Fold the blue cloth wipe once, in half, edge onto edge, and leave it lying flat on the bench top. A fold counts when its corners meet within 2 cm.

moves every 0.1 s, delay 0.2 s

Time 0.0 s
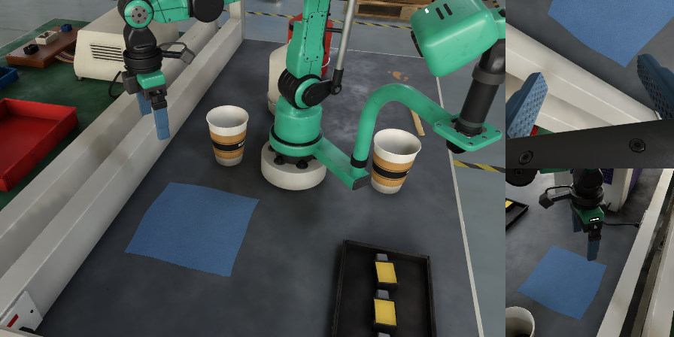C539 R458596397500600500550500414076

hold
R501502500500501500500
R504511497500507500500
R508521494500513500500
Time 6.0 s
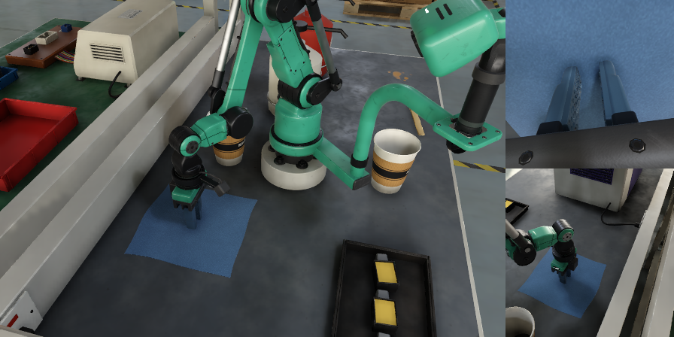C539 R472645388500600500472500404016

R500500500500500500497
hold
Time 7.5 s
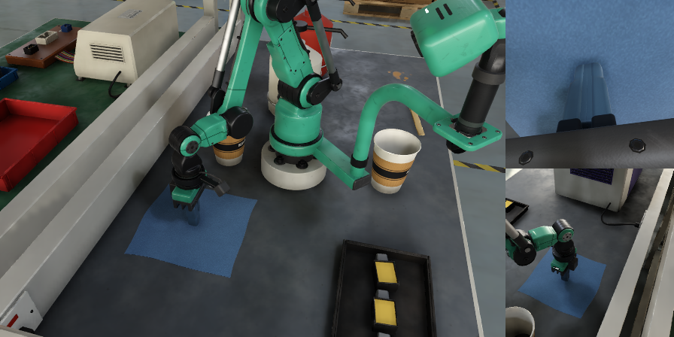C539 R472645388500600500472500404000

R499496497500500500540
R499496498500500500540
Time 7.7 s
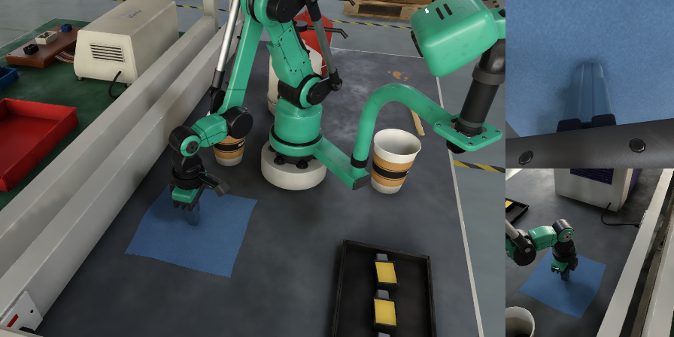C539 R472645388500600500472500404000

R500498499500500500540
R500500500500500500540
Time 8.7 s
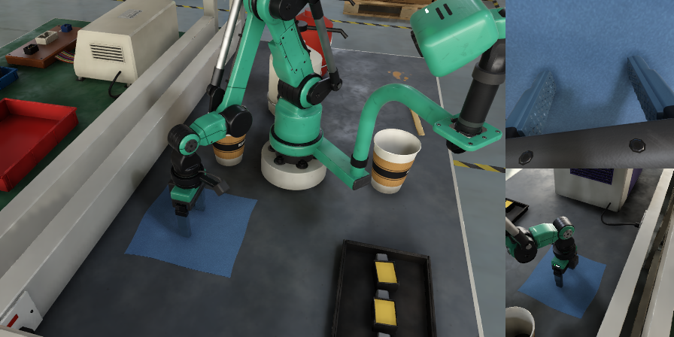C539 R472644387500600500472500404076

R500501500
R500502500
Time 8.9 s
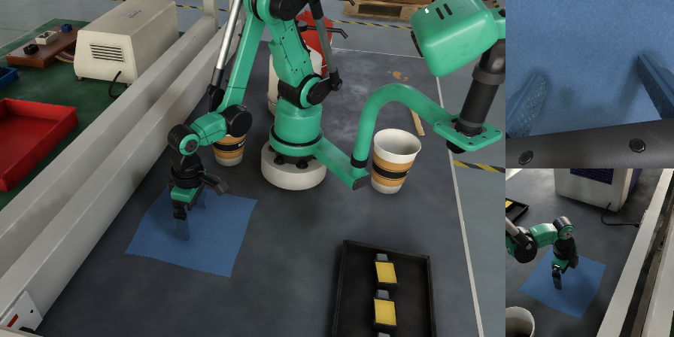C539 R472644387500600500472500404076

R500504500
R500504500
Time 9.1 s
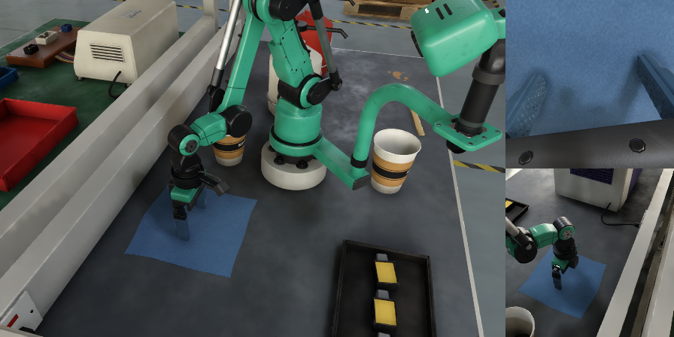C539 R472645387500600500472500404076

R500503500
hold
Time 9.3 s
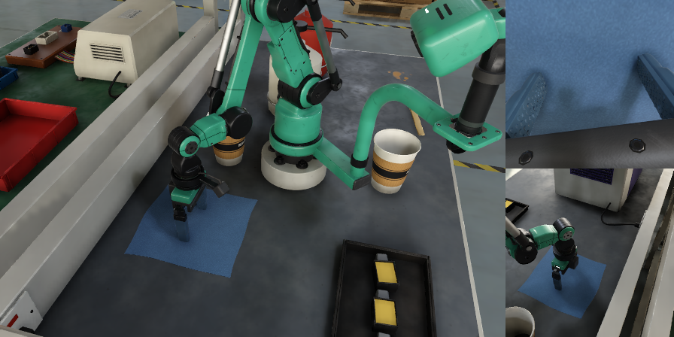C539 R472646387500600500472500404076

hold
hold
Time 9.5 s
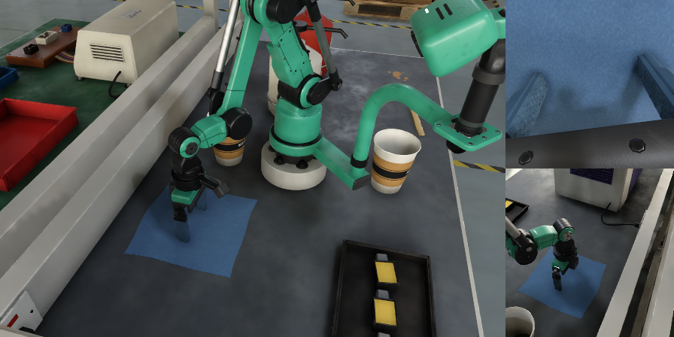C539 R472645387500600500472500404076

R500500500
hold
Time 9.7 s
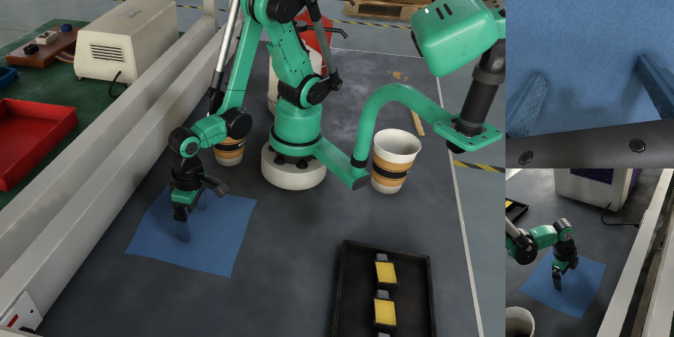C539 R472645387500600500472500404076

R500501500
hold
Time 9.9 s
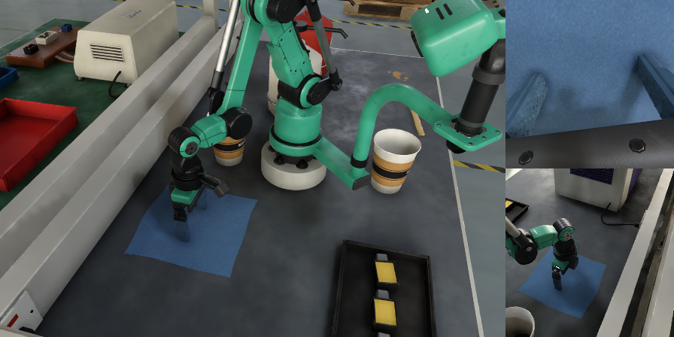C539 R472645387500600500472500404076

R500500500
hold
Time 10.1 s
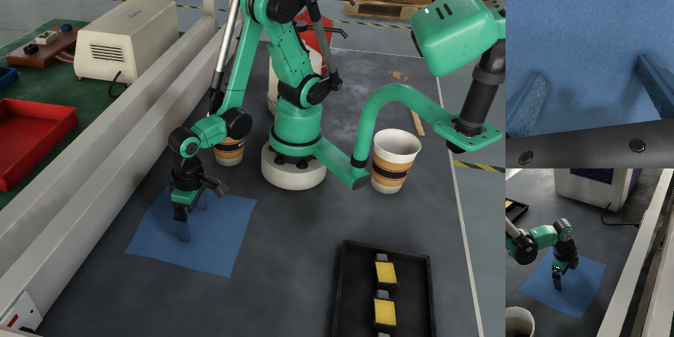C539 R472646387500600500472500404076

R500500500
hold
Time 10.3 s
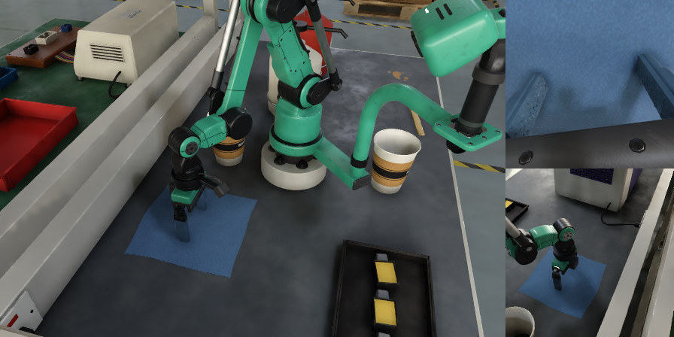C539 R472646387500600500472500404076

hold
hold
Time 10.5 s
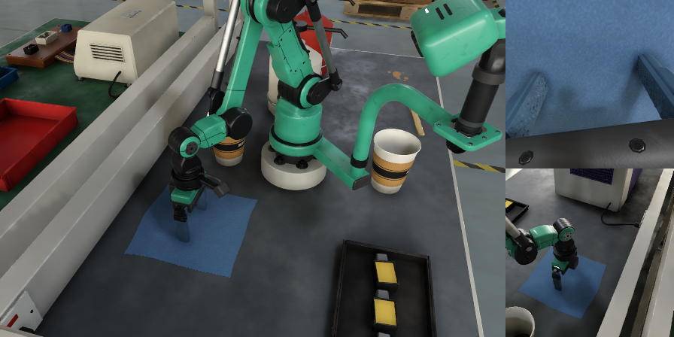C539 R472645387500600500472500404076

hold
hold
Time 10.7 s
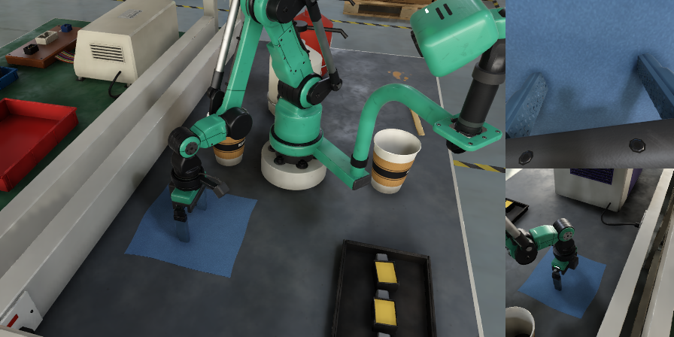C539 R472645387500600500472500404076

R500501500
hold
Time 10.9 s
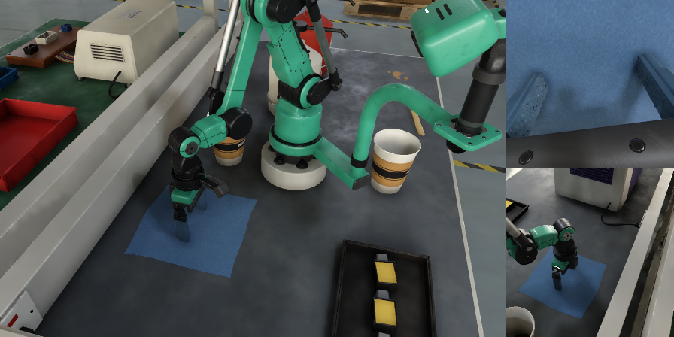C539 R472645387500600500472500404076

hold
hold
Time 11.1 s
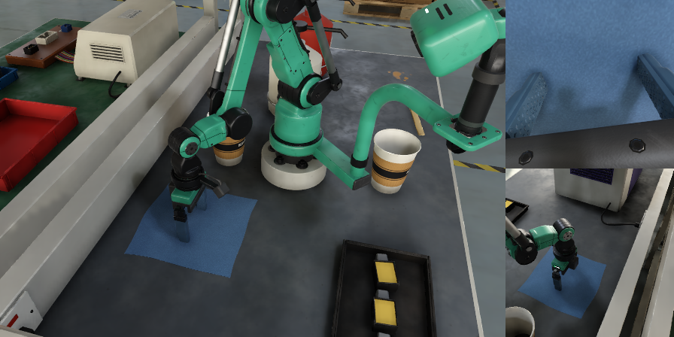C539 R472646387500600500472500404076

hold
hold
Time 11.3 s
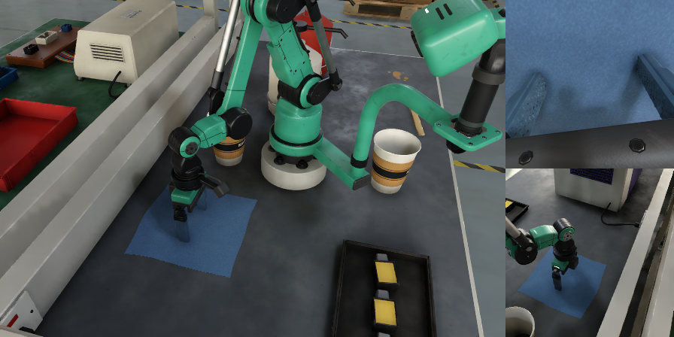C539 R472645387500600500472500404076

R500501500500500500495
hold
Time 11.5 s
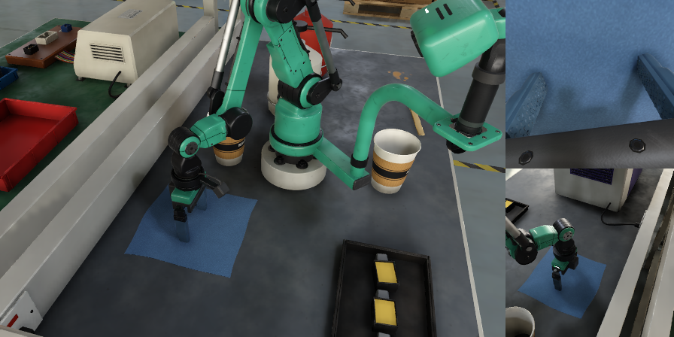C539 R472645387500600500472500404076

hold
hold
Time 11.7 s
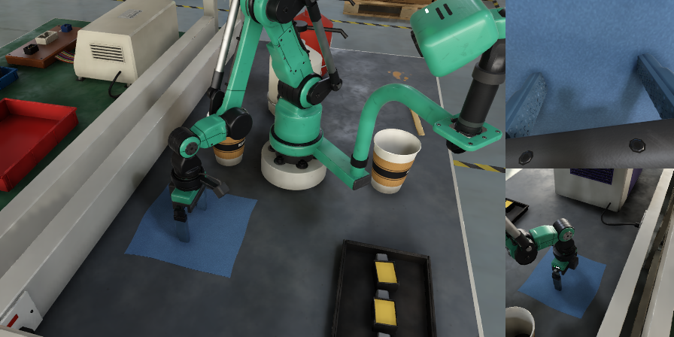C539 R472645387500600500472500404076

R500501500500500500495
hold
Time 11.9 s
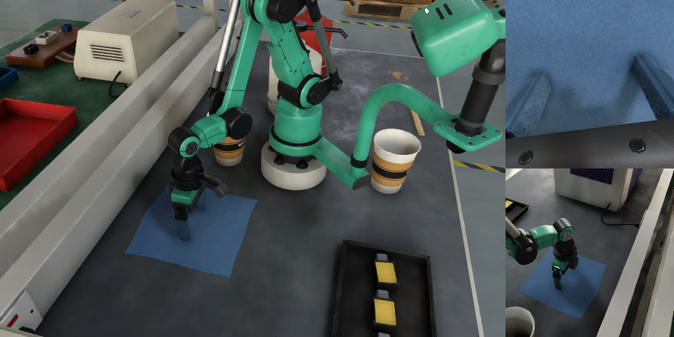C539 R472646387500600500472500404066

R500501500500500500495
hold
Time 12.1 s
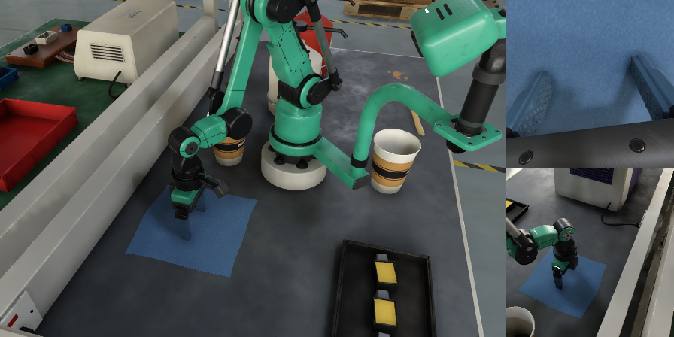C539 R472646387500600500472500404066

R500500500500500500495
hold
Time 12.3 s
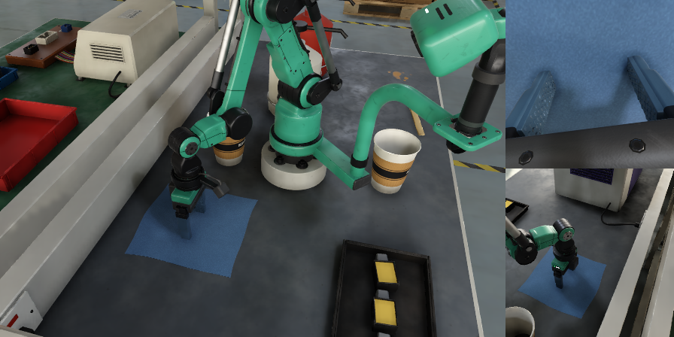C539 R472645387500600500472500404061

R500501500500500500495
hold
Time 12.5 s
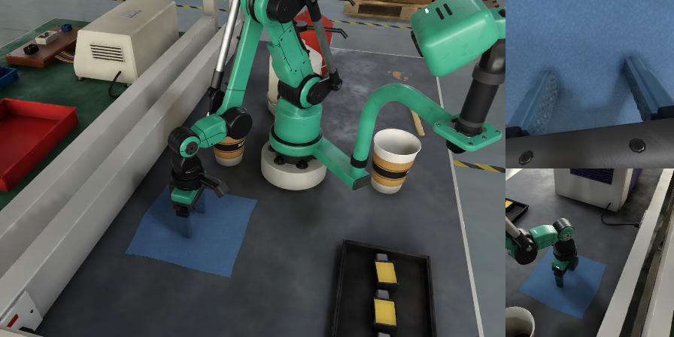C539 R472646387500600500472500404056

R500501500500500500495
hold
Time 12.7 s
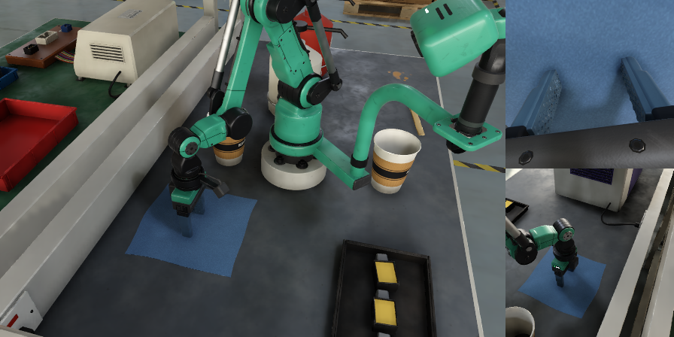C539 R472645387500600500472500404051

R500501500500500500495
hold
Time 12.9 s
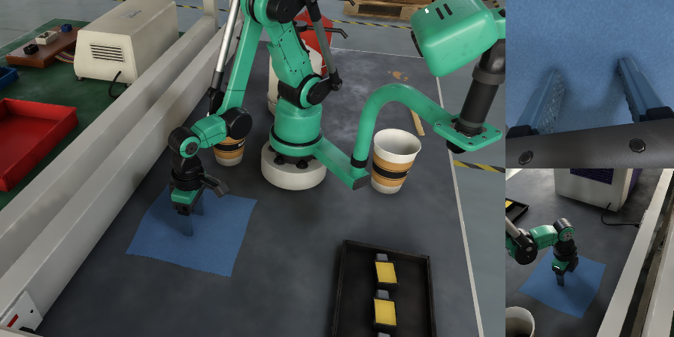C539 R472645387500600500472500404046

R500501500500500500495
hold
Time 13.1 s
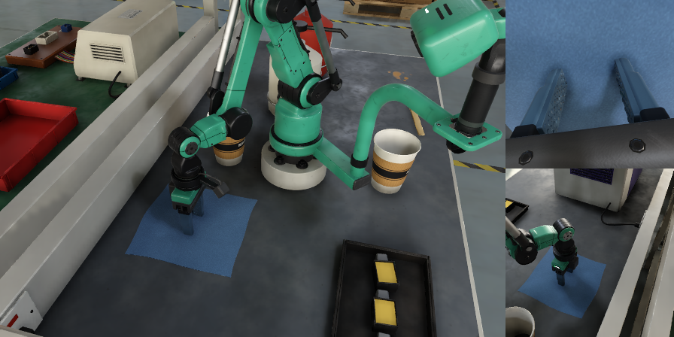C539 R472646387500600500472500404041

R500500500500500500495
hold
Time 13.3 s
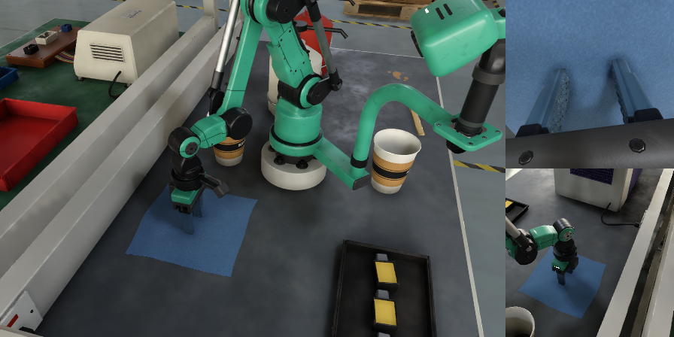C539 R472645387500600500472500404036

R500501500500500500495
hold
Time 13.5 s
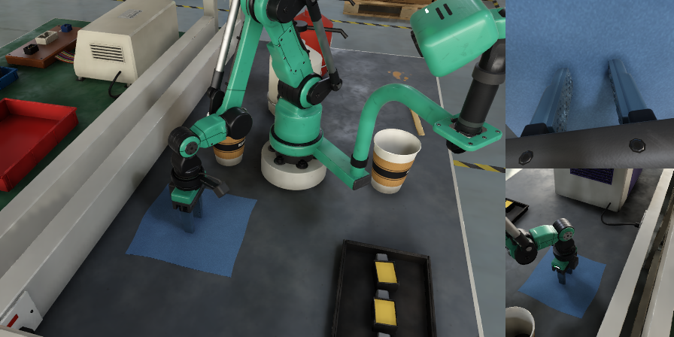C539 R472646387500600500472500404031

R500501500500500500495
hold
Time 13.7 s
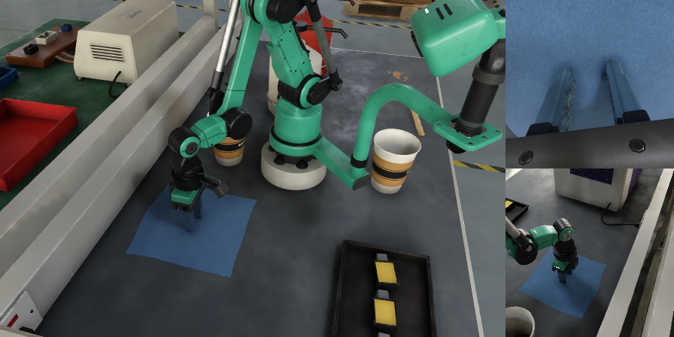C539 R472646387500600500472500404021

R500501500500500500495
hold
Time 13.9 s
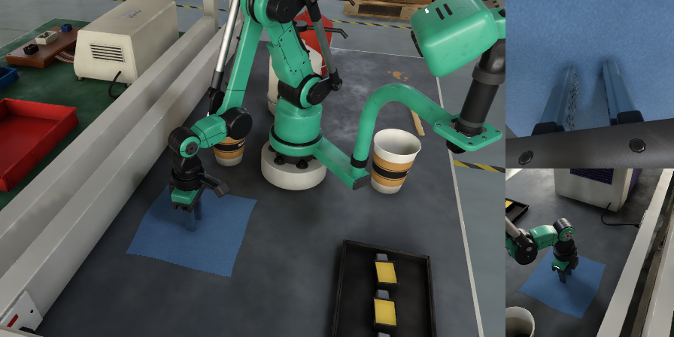C539 R472646387500600500472500404016

R500501500500500500495
hold
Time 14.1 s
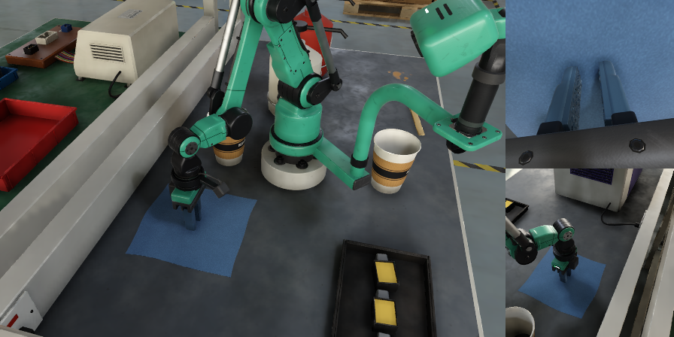C539 R472646387500600500472500404016

R500500500500500500497
hold
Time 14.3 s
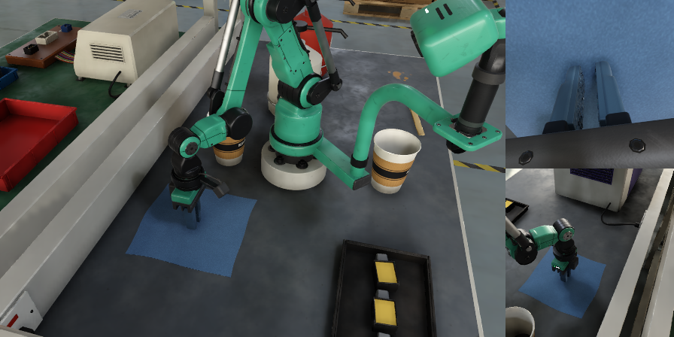C539 R472645387500600500472500404011

R500501500500500500497
hold
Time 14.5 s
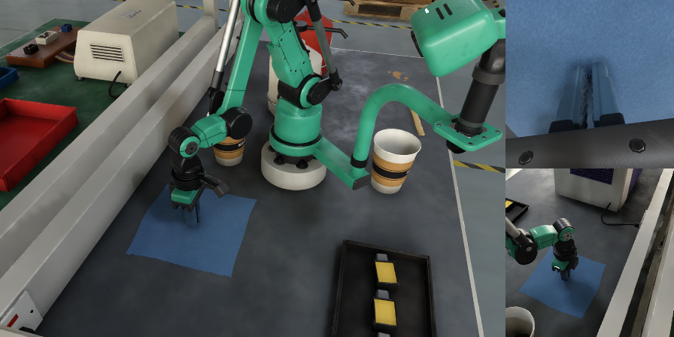C539 R472645387500600500472500404000

R500500500
R500496500
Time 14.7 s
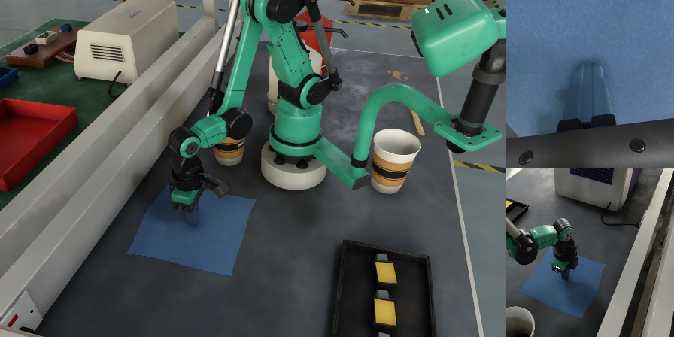C539 R472645387500600500472500404000

R500492500
R500494500
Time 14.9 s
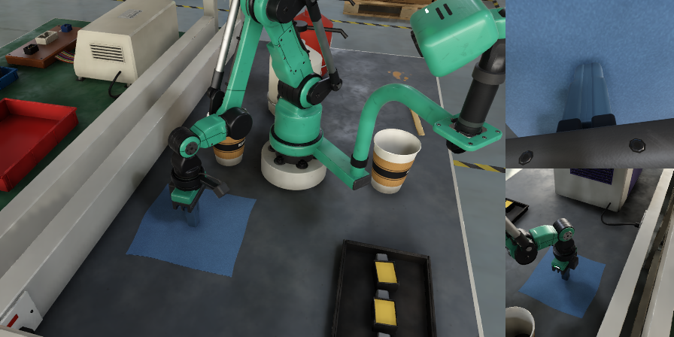C539 R472644387500600500472500404000

hold
hold
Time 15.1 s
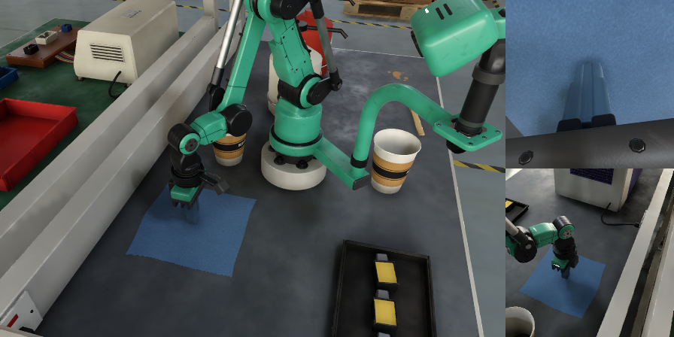C539 R472643387500600500472500404000

hold
R500500500500500500540
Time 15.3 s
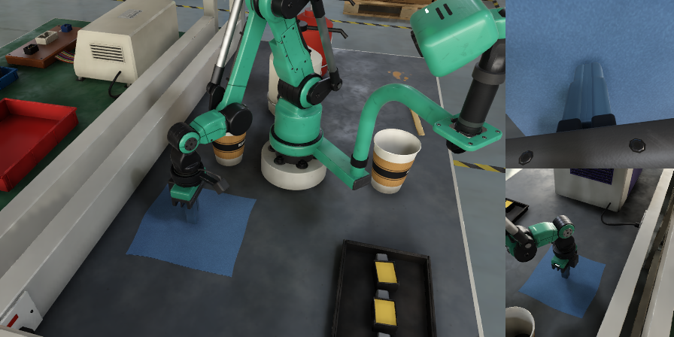C539 R472643387500600500472500404000

R500500500500500500540
R500500500500500500540
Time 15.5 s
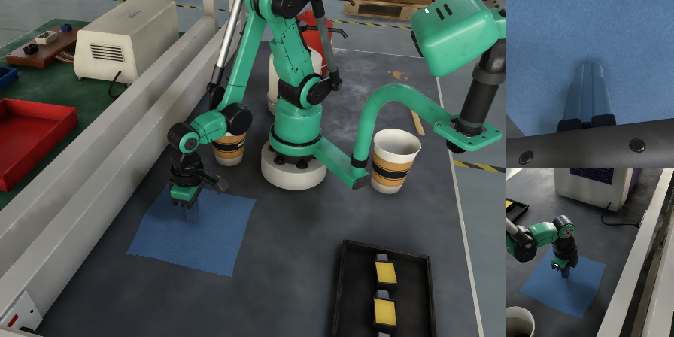C539 R472643387500600500472500404000

R500500500500500500540
R500500500500500500540
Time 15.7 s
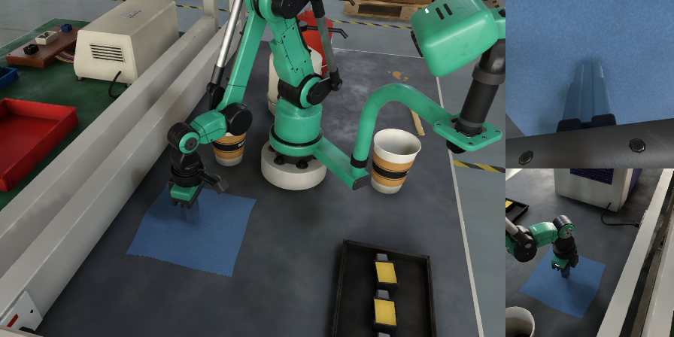C539 R472643387500600500472500404008

R500500500500500500540
R500500500500500500536
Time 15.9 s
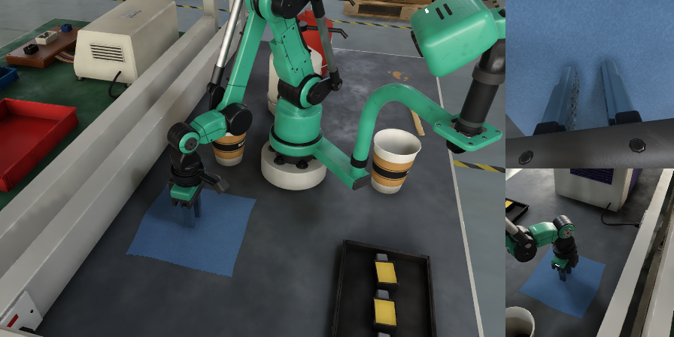C539 R472643387500600500472500404040

hold
hold
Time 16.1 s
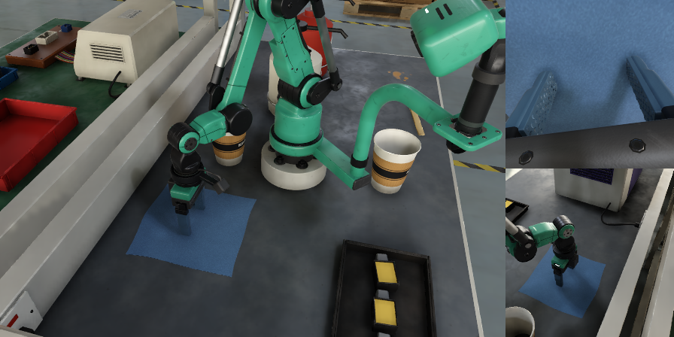C539 R472643387500600500472500404076

hold
R500500500500499500500
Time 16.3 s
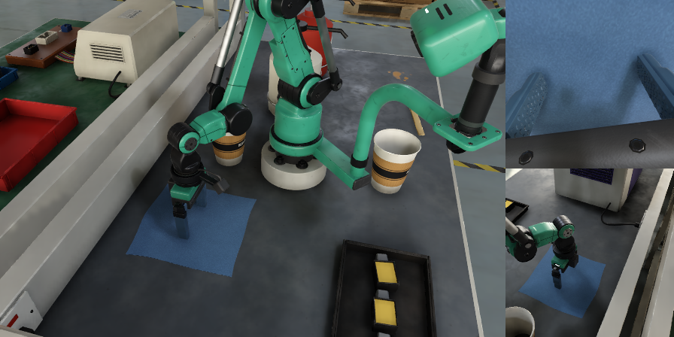C539 R472643387500600500472500404076

R500503500500498500500
R500505499500497500500
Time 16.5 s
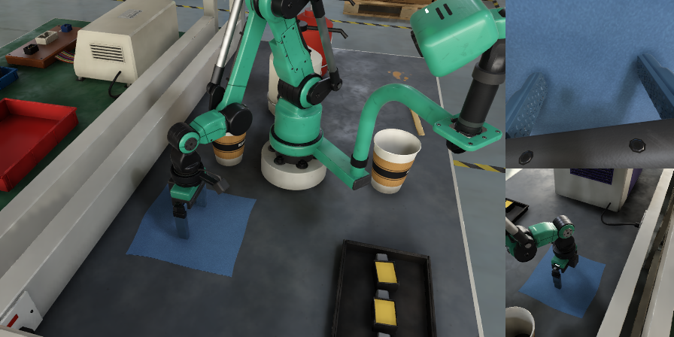C539 R472643387500600500473500404076

R500505499
R500503500500499500500
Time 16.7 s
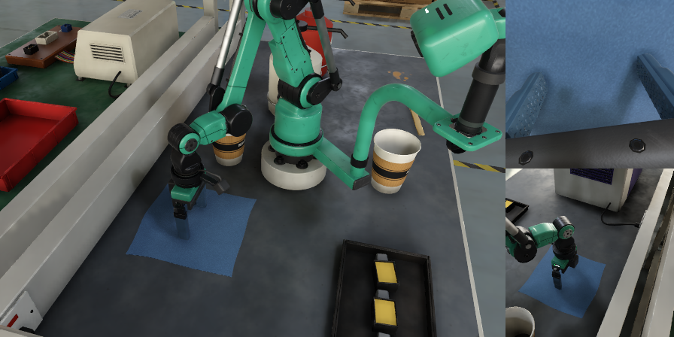C539 R472644387500600500475500403076

hold
hold
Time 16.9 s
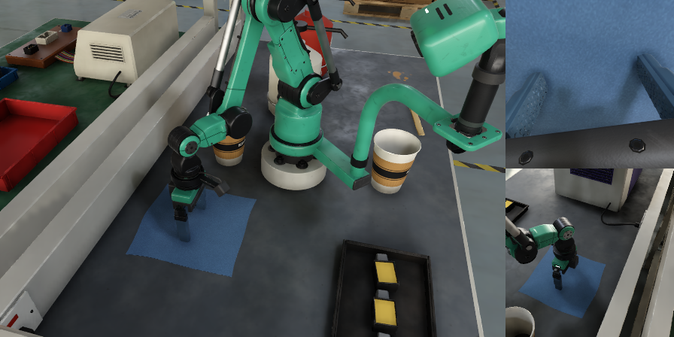C539 R472645387500600500476500403076

R500501500
hold
